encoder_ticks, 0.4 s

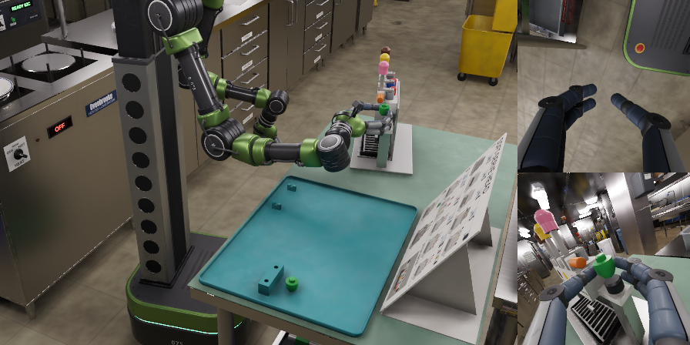R joints 17 17 88 106 -98 29, 652 -158 1087, 69 72 6, 70 -65 -30, 27, tips 0 -17 146, 12 21 146, -12 32 147. L joints 2 -27 109 0 -110 0, 249 227 677, 19 1 -98, -98 -4 -19, 20, tips 0 19 145, 12 -18 147, -12 -18 147. Torso joints 608. Base. Camera 679 -1668 1772, -21 83 -51, 97 24 0
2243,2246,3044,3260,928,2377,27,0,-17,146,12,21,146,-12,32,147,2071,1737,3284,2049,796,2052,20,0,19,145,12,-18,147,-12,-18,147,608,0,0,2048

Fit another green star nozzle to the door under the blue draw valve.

2251,2165,3127,3256,946,2371,20,0,-16,145,12,22,146,-12,22,147,2071,1736,3285,2048,796,2052,21,0,19,145,12,-18,147,-12,-18,147,608,0,0,2048
